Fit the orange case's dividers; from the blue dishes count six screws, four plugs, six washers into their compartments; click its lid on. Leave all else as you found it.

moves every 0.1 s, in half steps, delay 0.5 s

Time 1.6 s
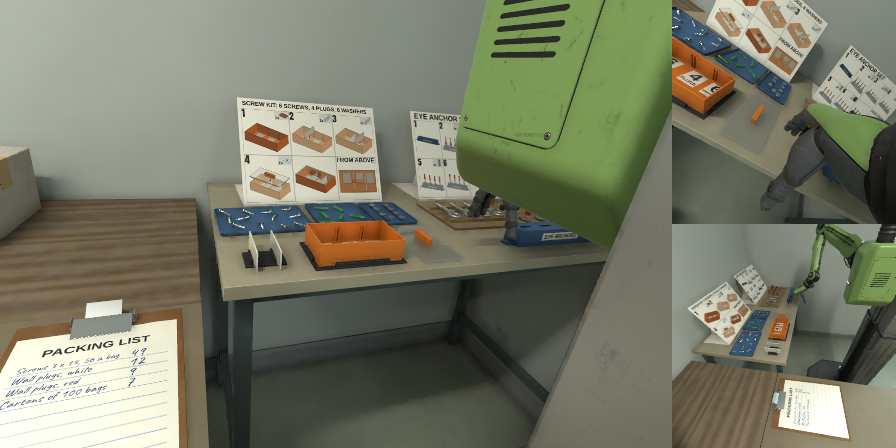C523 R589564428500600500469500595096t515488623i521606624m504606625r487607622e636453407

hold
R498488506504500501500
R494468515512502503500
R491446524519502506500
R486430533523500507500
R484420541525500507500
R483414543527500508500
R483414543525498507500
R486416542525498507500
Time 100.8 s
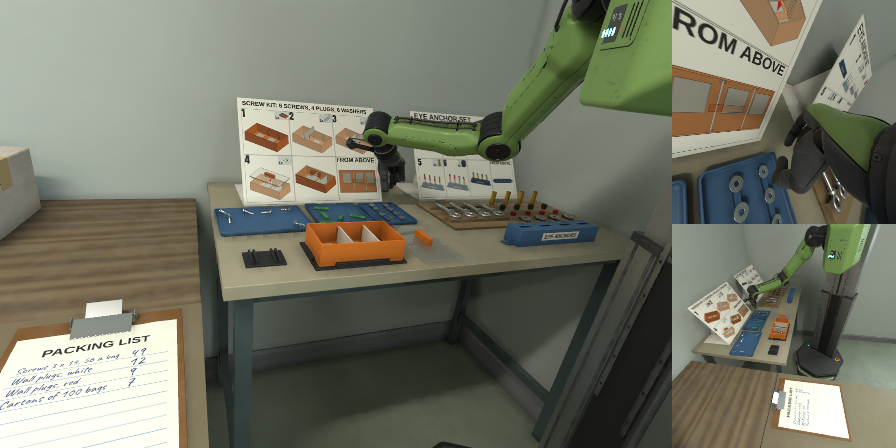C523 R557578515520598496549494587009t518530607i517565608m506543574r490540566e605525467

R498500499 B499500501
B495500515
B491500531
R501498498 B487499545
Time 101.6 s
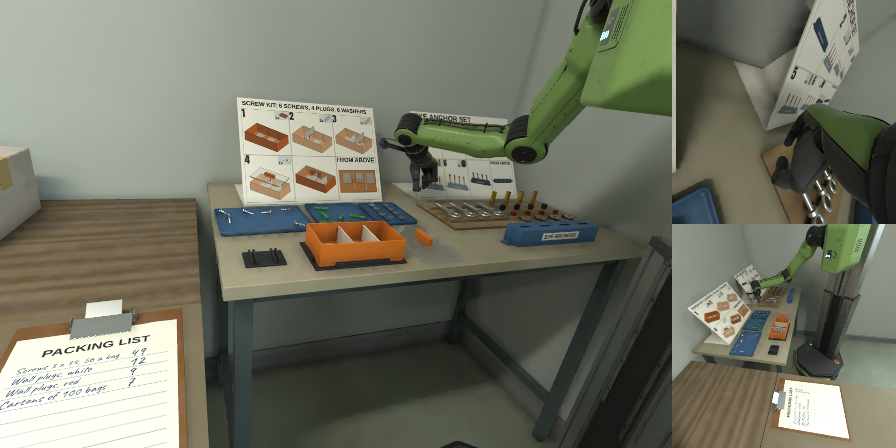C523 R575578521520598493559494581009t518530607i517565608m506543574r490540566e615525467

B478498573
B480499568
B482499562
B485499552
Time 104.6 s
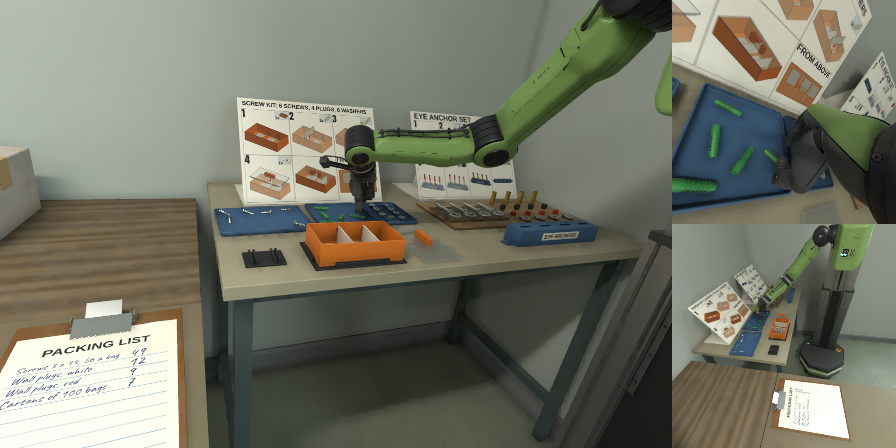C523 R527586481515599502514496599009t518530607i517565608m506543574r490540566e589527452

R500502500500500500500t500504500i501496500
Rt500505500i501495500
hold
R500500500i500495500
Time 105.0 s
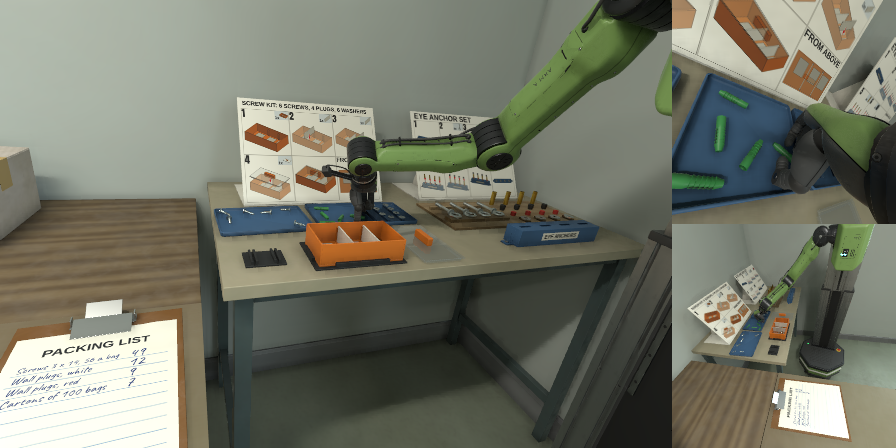C523 R527590481512599501514497599009t518530607i518565608m506543574r490540566e590528451

Ri500496500
Rt500501500i500496500
Rt500502500i501496500
Rt500499500i500500501
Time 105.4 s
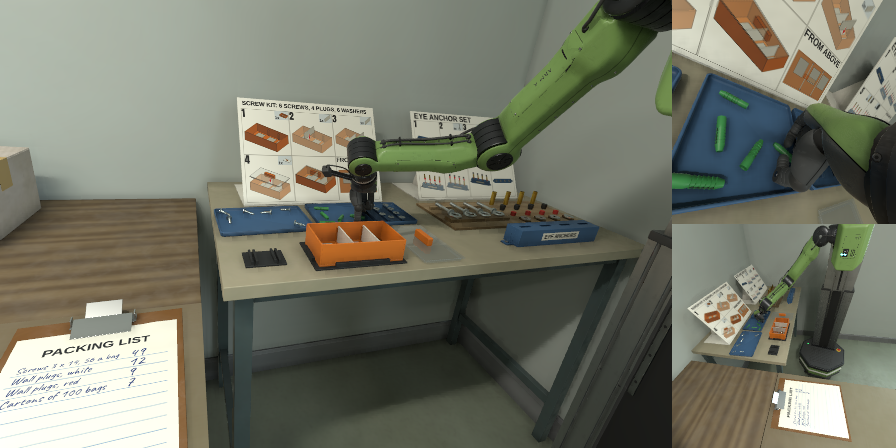C523 R527590481512599501514497599004t518533606i518561607m506543574r490540566e590528451

Rt500500499i500499499
R500500500t500502498i500497498m500500498r500500498
R500498500m500500497r500500497
R500496500t501504499m500500497
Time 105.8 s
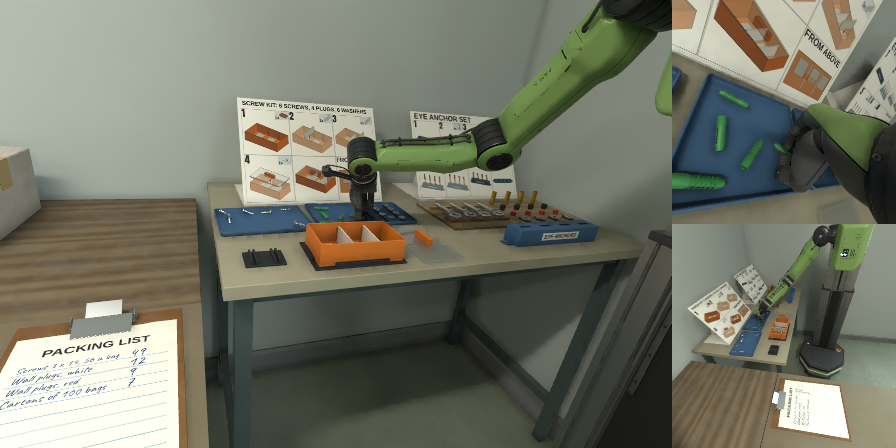C523 R527590481512599501514497599000t518535606i519557608m506543574r490540566e590528451

R500492500i500497499m500500497r500500497
R500490500501500499500t501504499i501496499m500500497r500500497
R500486500t500505498i501495498m500500497
R500484500503500500500m500500497r500500497
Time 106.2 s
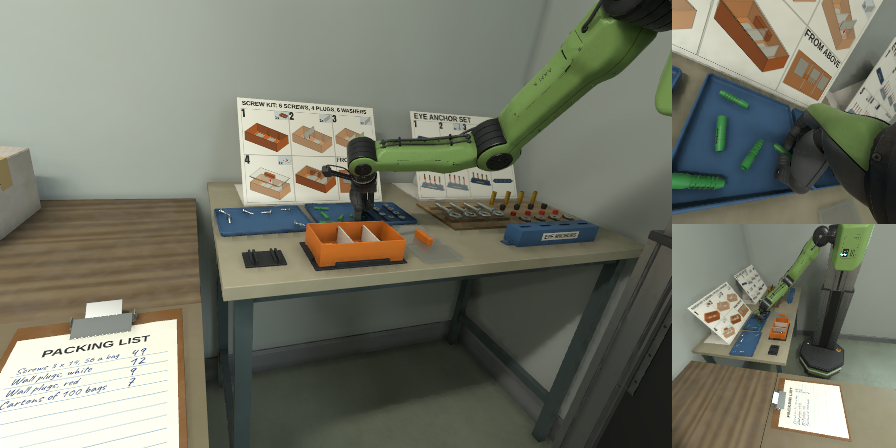C523 R527590481512599501514497599000t518535605i519556607m506543572r490540564e590528451

Rt500506497i501494497m500500497
R501496501m500500497r500501497
Rm500500497
R500500500m500501498
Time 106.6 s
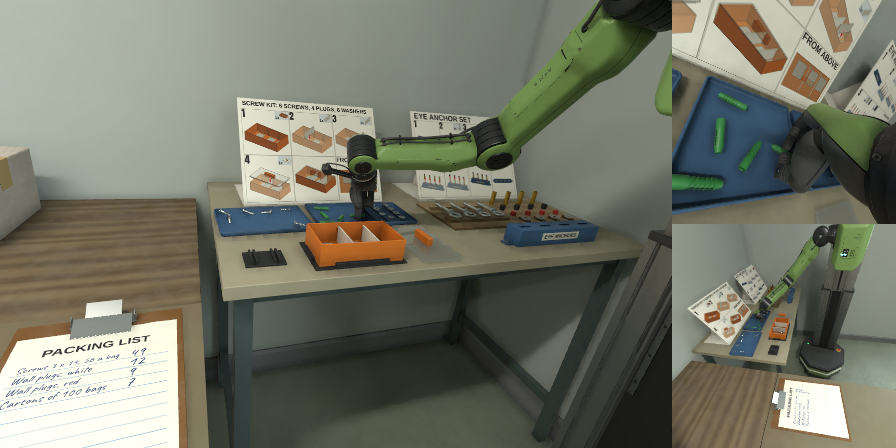C523 R527589481512599502514496599000t518536606i519555607m506543569r490540561e590528451

R500498497m500501498r500501499
R499484484499492499500
R497470466499482499500
R494466441496468501500m500501499r500501499
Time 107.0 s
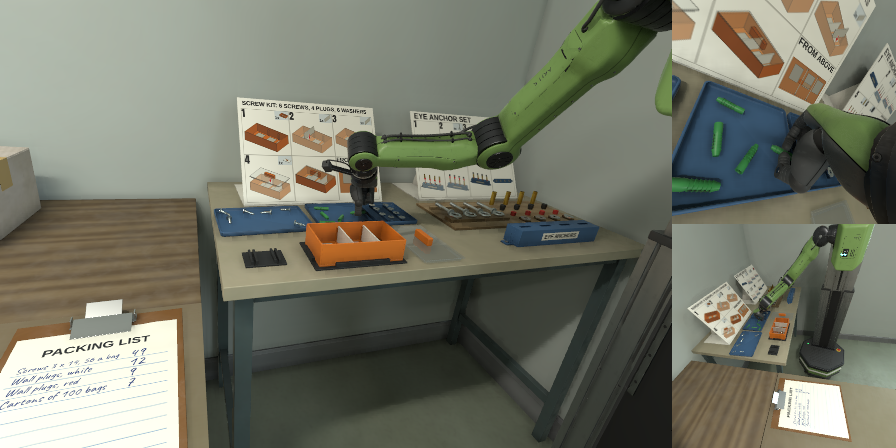C523 R527587481512599503514495599000t518536606i519555608m506543564r490541557e590527452

R494468421492454503500
R494476412490446504500
R494482412492444506500
R494486412490444507500
R494488409490444510500
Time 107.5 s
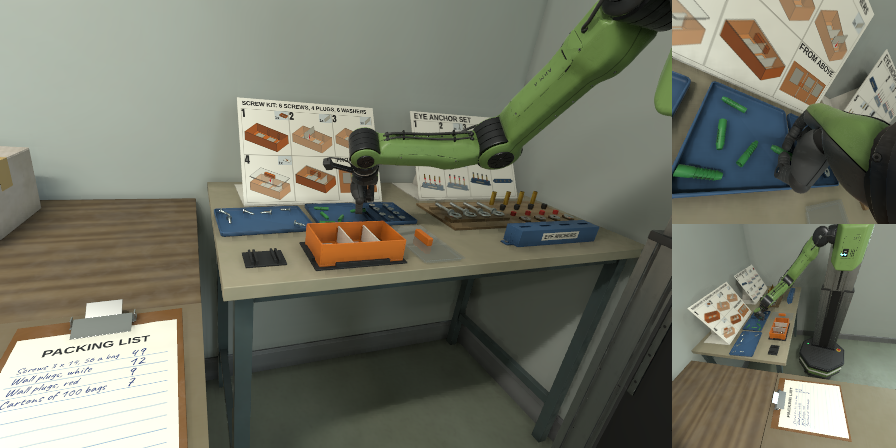C523 R526584478513599503508496600000t518536606i519555608m506544563r490542556e592527453

R496490405489446511500
R497496404487450513500
R496506408486458511500
R496518419484470510500
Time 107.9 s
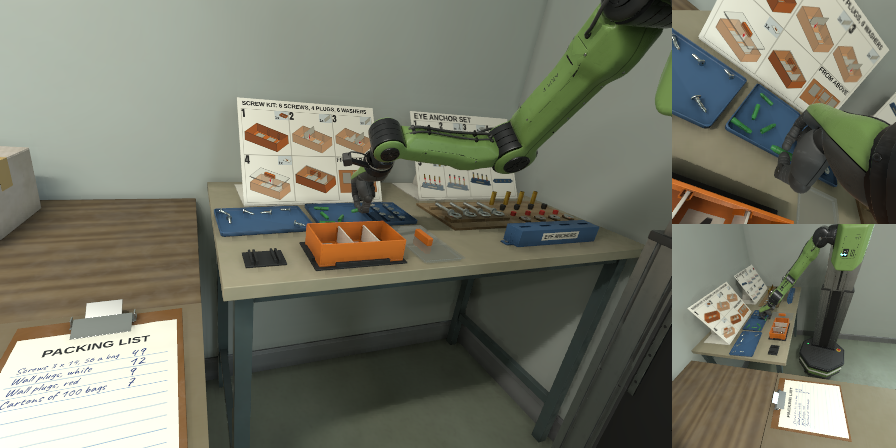C523 R525578459508600501467501594000t518536606i519555608m506545562r490543556e603530452

R496528448489484506500
R499532476493494501500
R500524492
hold
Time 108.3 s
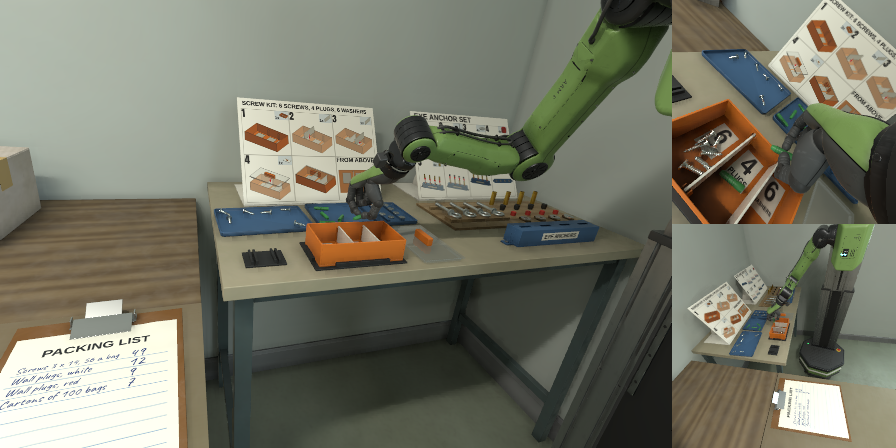C523 R524576442501600497437503577000t518536606i519555608m506545562r490543556e609532450

hold
R500500500500502500500
hold
R500498500500500500500t501504498i501495497
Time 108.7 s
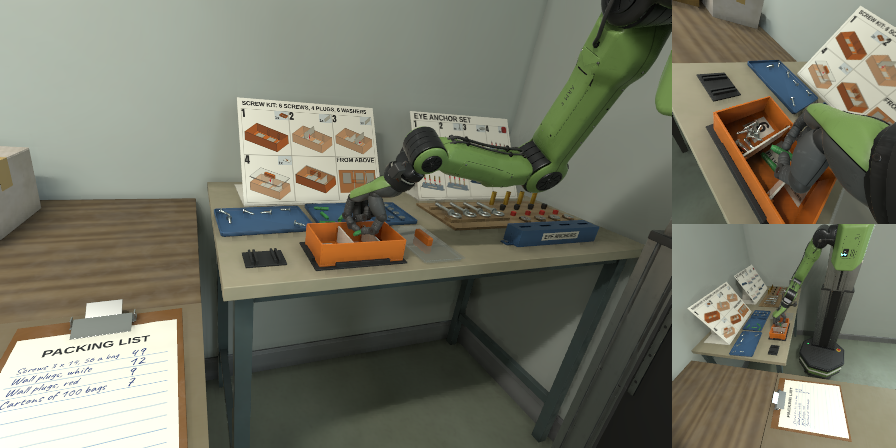C523 R523580431498599489426506567000t518536606i519555608m506545562r490543556e613536444

Rt500501499i500498499
R500496500t500499500i500501500
Rt500498500i500502500
R499494501501500501500t500496501i500504500
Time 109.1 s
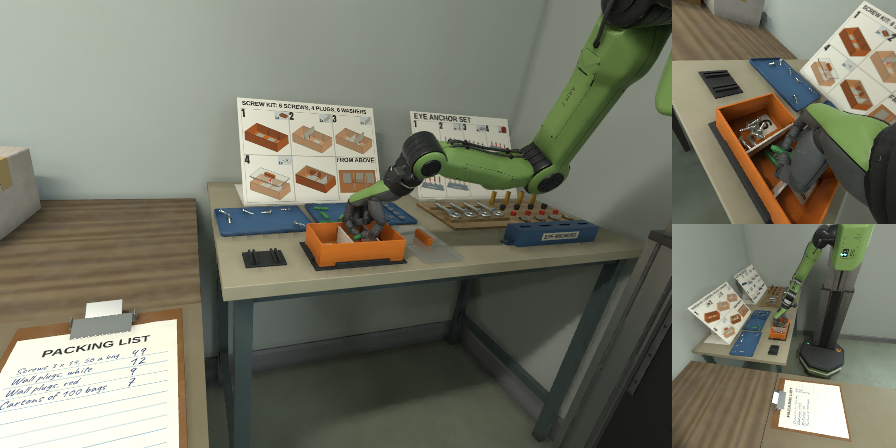C523 R523582431498599488426507567000t518536606i519555608m506545562r490543556e613536443

R497482508504498501500t500495501i499507500m500500501r500500501
R496472518508496503500t500495501i499508500m500499505r500499505
R490472549518492499500t500497500m500499506r500497506
R484480581528488494500m500500506r500497507
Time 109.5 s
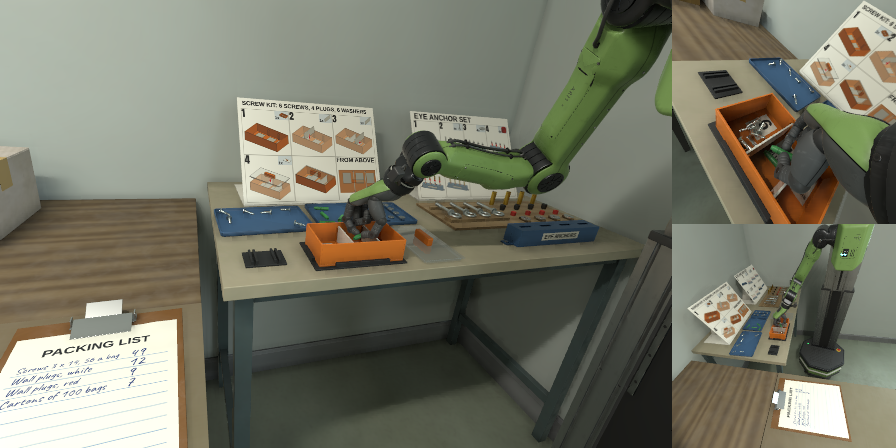C523 R523581431498599488426507567000t518536606i519555608m506545562r490543556e613536443

R479492598534484492500m500500506r500499505
R479502603533482490500m500500505r500500504
R480508602531484489500m500499504
R483510602528486486500
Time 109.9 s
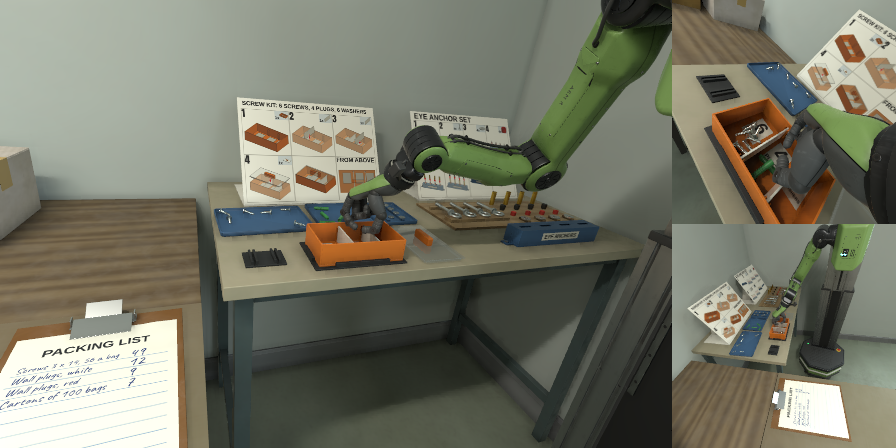C523 R522578433497600491425504566007t518531607i518562608m506545564r490543557e612535446

R484510592524490487500m500499502r500500501
R484510581518492490500
R490508561511496494500
R493504541507498499500
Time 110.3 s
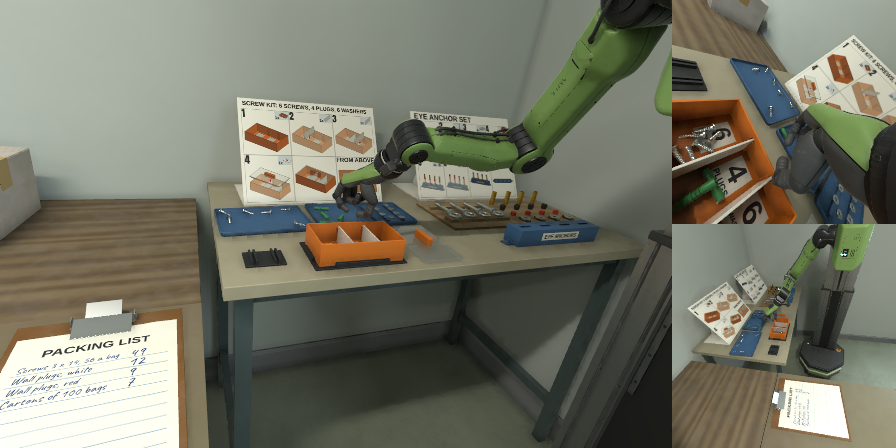C523 R519576452502599513418494557010t518530606i518565608m506544572r490540564e608528456

R497500520504500499500
hold
R501500501
hold
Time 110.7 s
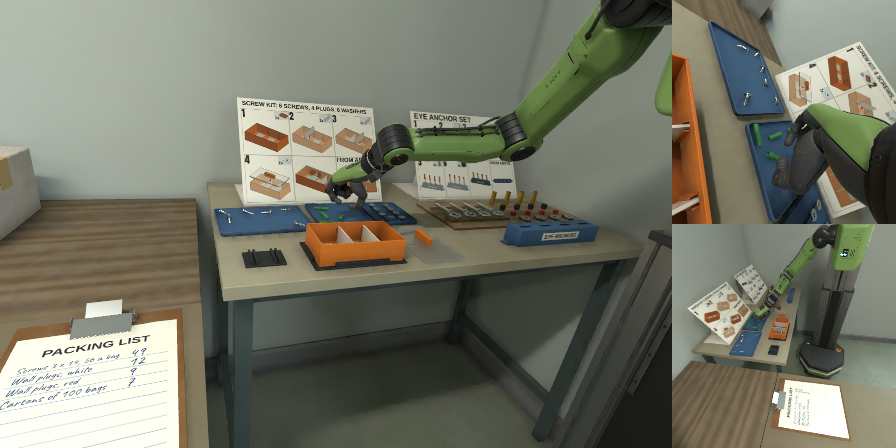C523 R515579474510594531413493549009t518530606i518565608m506543574r490540566e604523461

hold
hold
R500520500497496500500
R500540500496494499500
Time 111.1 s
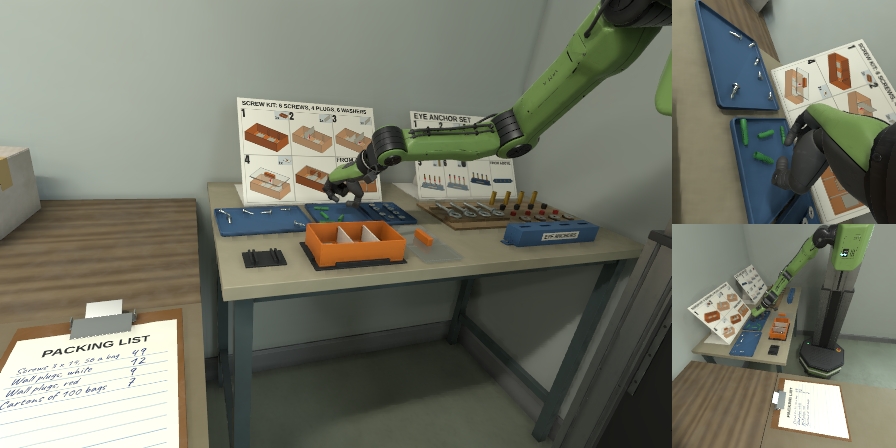C523 R515579478511594533413493549009t518529606i518565608m506543575r490540566e603522461

R500546500494494497500
R500538500
R500528500496498499500
R500518500
hold
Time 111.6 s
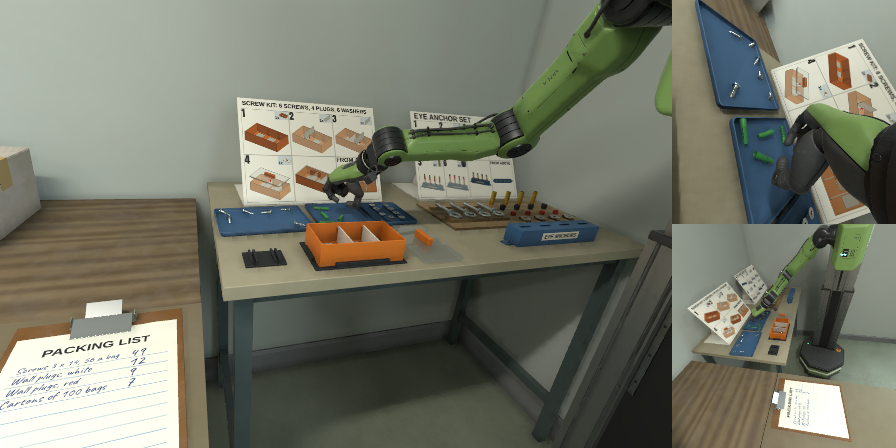C523 R515581478510594533413493548009t518529606i518565608m506543575r490540566e603522461

R501504499
hold
Ri499499500
Rt501503501i500496501
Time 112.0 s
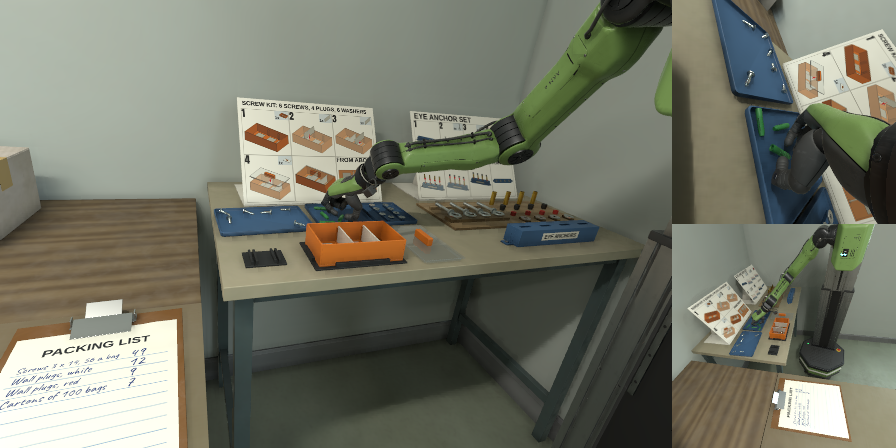C523 R515589478511595531411496546009t518529606i518565608m506543575r490540566e603525458

R501502501t501504501
R501500501i501495500
Rt501503500i501495500
Ri500495500
Ri500495500
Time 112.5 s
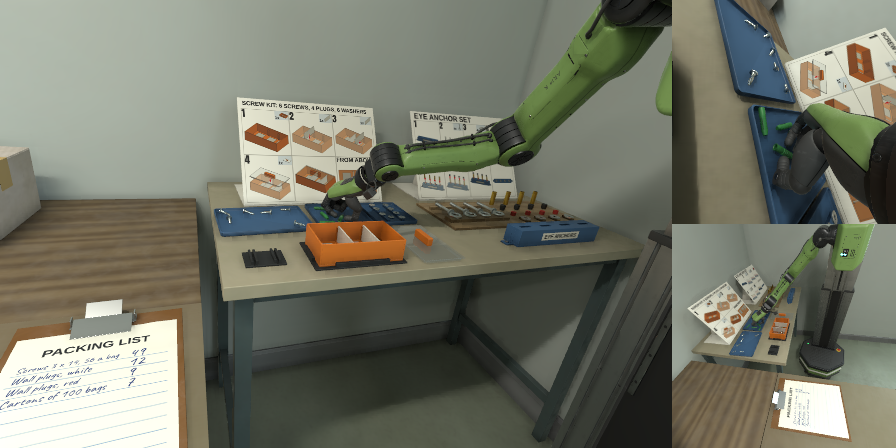C523 R515590478511595530411496545008t517530606i518565607m506543575r490540566e603526457

Rt500502500i500495500
R500500500t500501500i500500501
Rt500500499i500499499m500500499r500500499
R500500503t501503498i501497498m500500497r500500497
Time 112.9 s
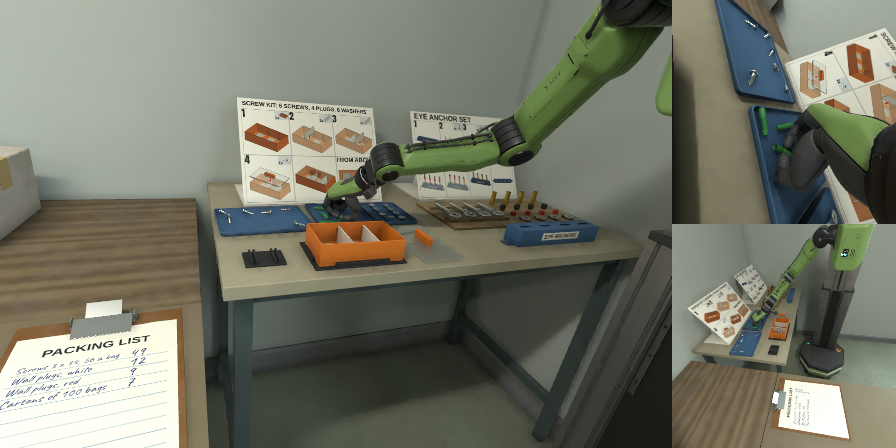C523 R515590478511595530411496545001t517535606i519558608m506543575r490540566e603526458

R500498503t501504497i501495497
Rm500500497r500500497
R500494500t500503499i501496499m500500497r500500497
R500490500500502500500t499502500i500498499m500500497
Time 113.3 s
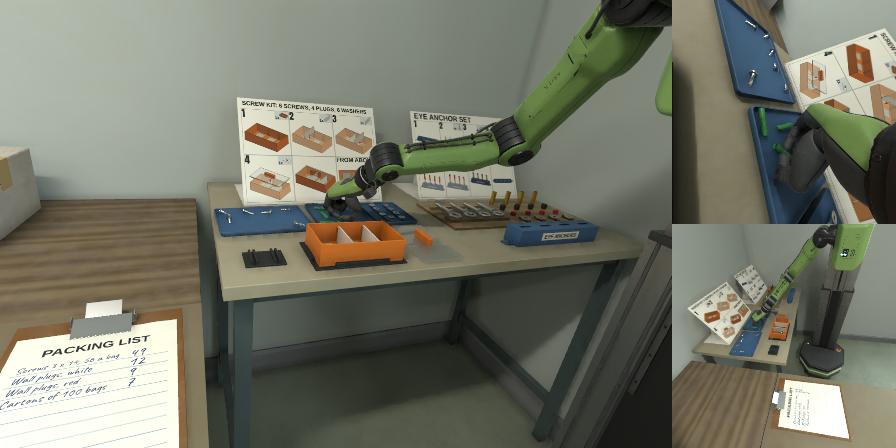C523 R515590478511595530411496546000t518535606i519556608m507543575r490540566e603526458

R500484500501502501500m500500497r500500497
R500482500503500500500t500502500i500498499m500500497r500501498
Ri500497499m500501498
hold
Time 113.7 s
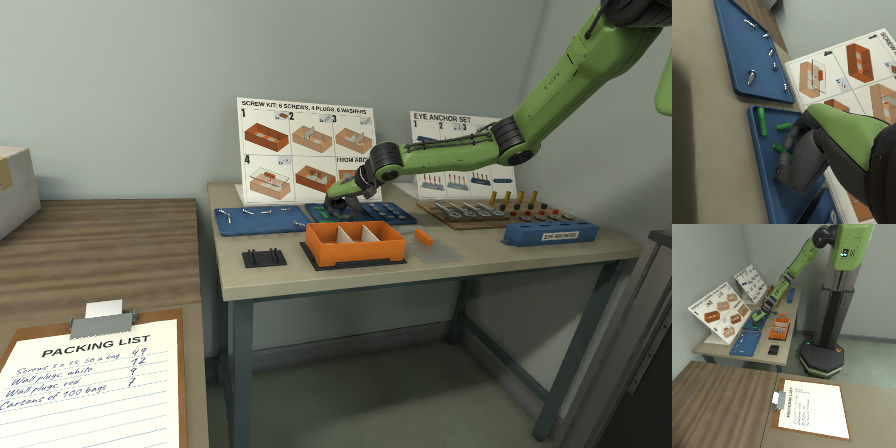C523 R515589478511595530411496546000t518535605i519555607m507543571r490540562e603525458

hold
R499498499
R501496496
R503480480500500503500
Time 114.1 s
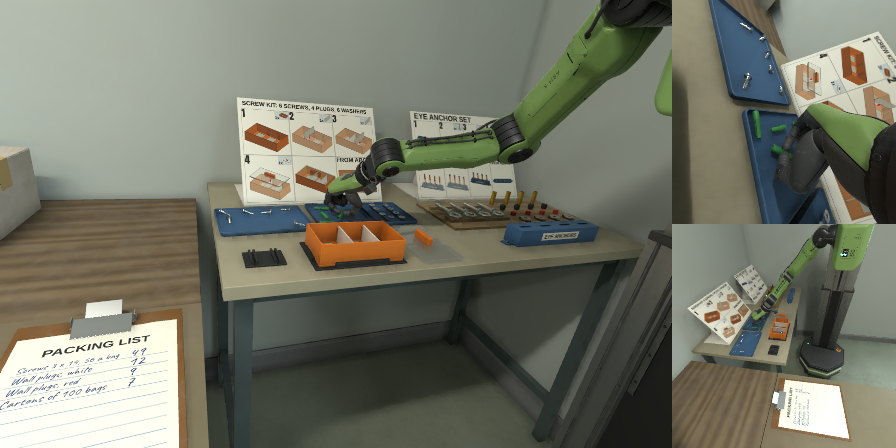C523 R515586478511594532411495546000t517536606i519555608m507543567r490541559e603525459

R506462460497500506500
R511452432492504508500
R517452410483510511500t500503498
R520462398477516514500t501504498i501496498
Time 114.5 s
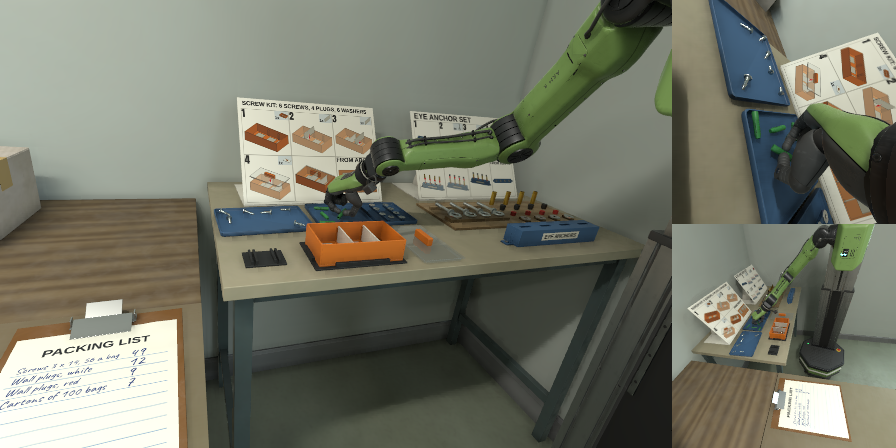C523 R515586478511594532411495546000t518535606i519555608m507544567r490541559e603524459

R521470397473518513500t501505498m500500498r500501499
R523480395469518511500i501495497r500501498
R521490397466520511500t500506498i501494497m500500497
R518514405465518507500t500506497m500501498r500501498
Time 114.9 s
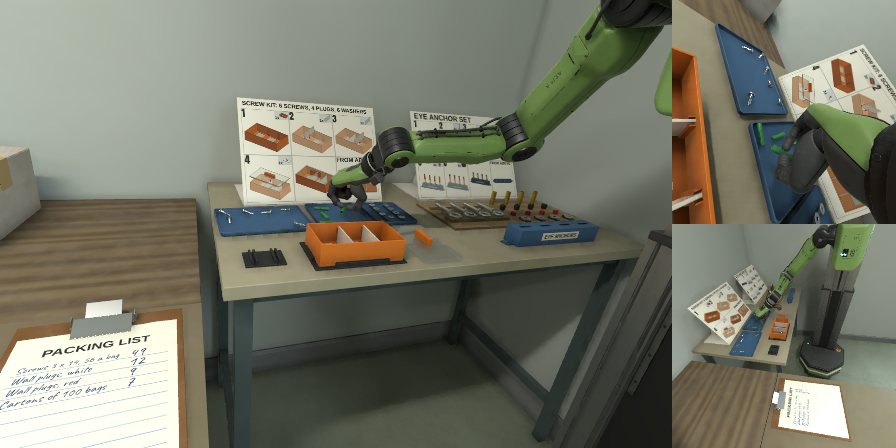C523 R516578467507596527413492548000t518535606i519555608m507544567r490541559e605524460

R514536421469516503500t500505498
R506546452479510499500t500503499i500496498
R501542482t500502499i500497498m500500501r500500501
R500526497497500497500m500499502r500499502
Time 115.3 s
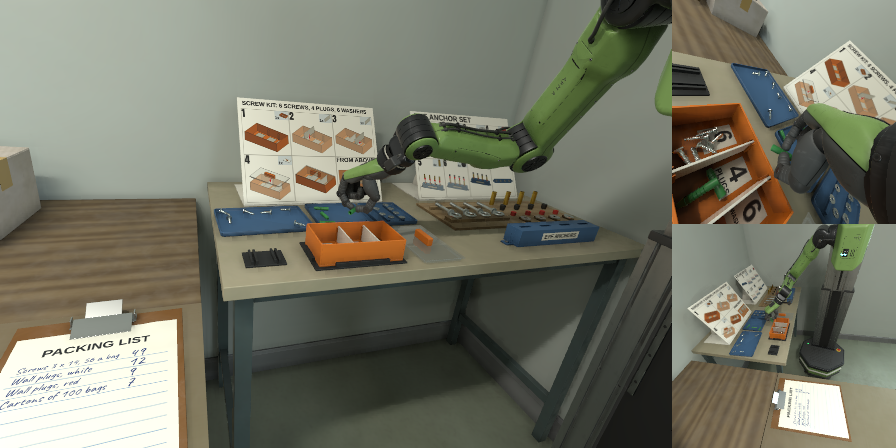C523 R521572442498600504421496562000t518536606i519555608m507544565r490542558e610530453

Rm500499503
hold
hold
hold
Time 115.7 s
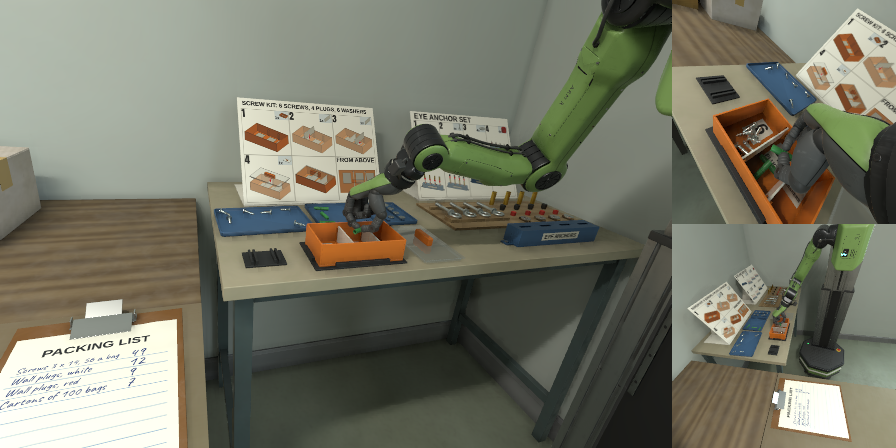C523 R523580431497599488427506568000t518536606i519555608m507545563r490543557e613536444

Ri500498499r500500501
R500498500t500501500i500499500r500500501
Rt500499500i500501500r500500499
R500494500t500497500i500502500r500500499
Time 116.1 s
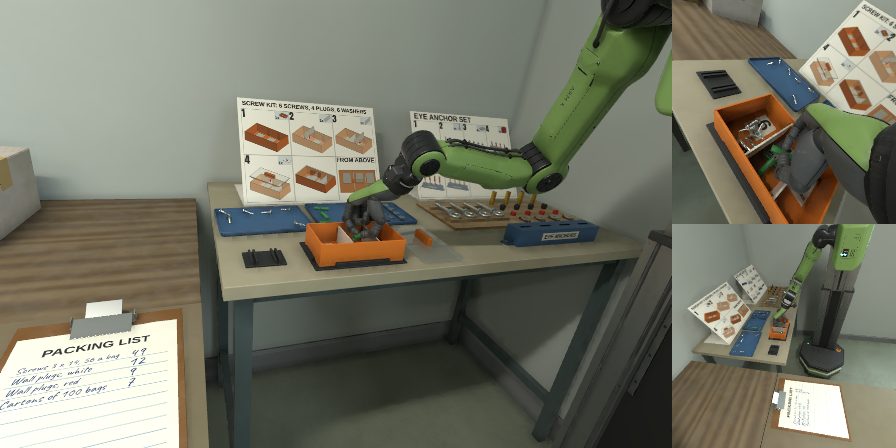C523 R523582431498599488427507568000t518536606i519555608m507544566r490542558e613536443

R501476501501502501500t500496501i500504499
R499458507504506501500t500493501i499509499m500500502r500499502
R489460531504526496500t500496500i499508500m500499504r500499505
R477472554503546492500m500500506r500499505
R473486561500558492500m500500505r500499505
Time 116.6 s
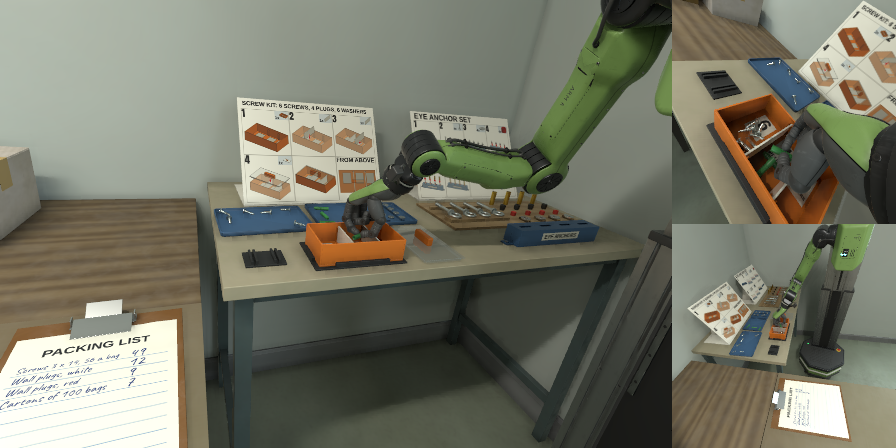C523 R523581431498599488427507568000t518535607i519555608m507544566r490542559e612536443

R476498558499562490500m500500504
R480504554499564490500r500500502
R482506552497564492500r500500501
R482508552499564493500r500500501
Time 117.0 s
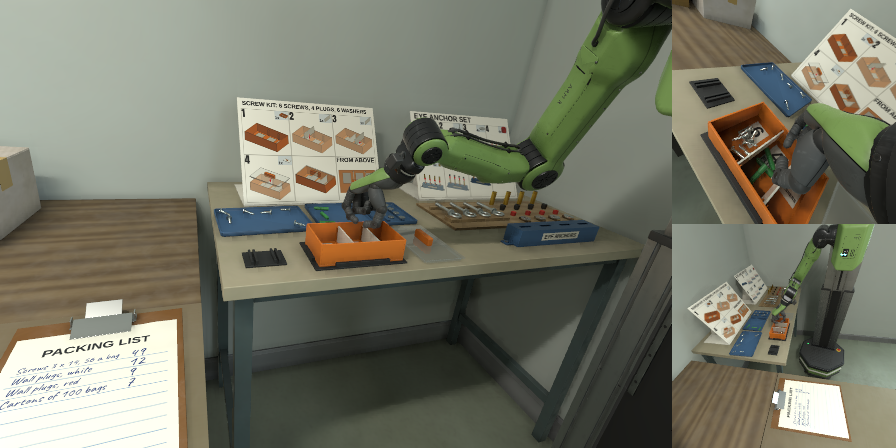C523 R522575434498600490432505573008t518530607i518563608m507544568r490541560e609535445

R483510551501564493500
R484512549501564493500
R486514548503562494500
R486514548504562496500
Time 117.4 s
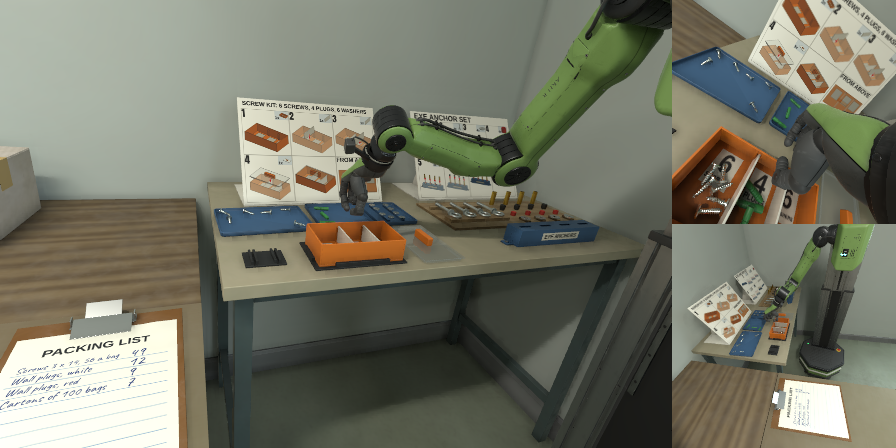C523 R517574446500599489476510597009t518529607i518565608m507543574r490540565e592533444

R487516549504562496500
R487518552507562499500
R487518552507556501500
R489516545507542504500
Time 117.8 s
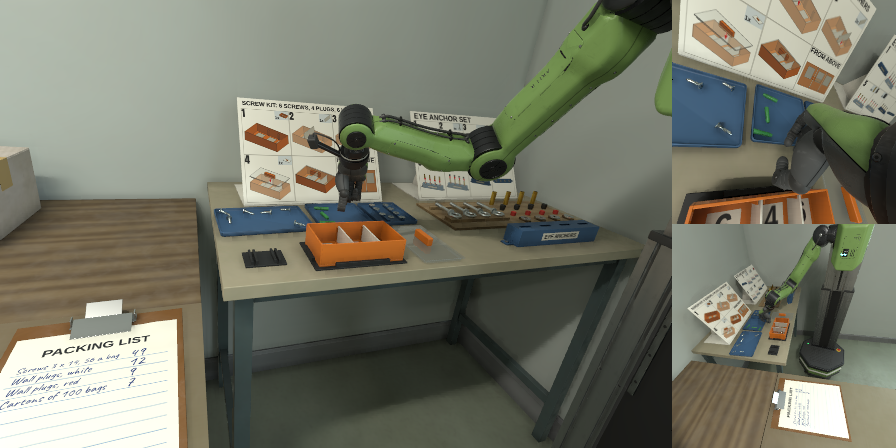C523 R513576455500599489518511598009t518529607i518565608m507543574r490540566e582531442

R491512534504528504500
R499506518503514503500
R500502506
R500500500501500501500
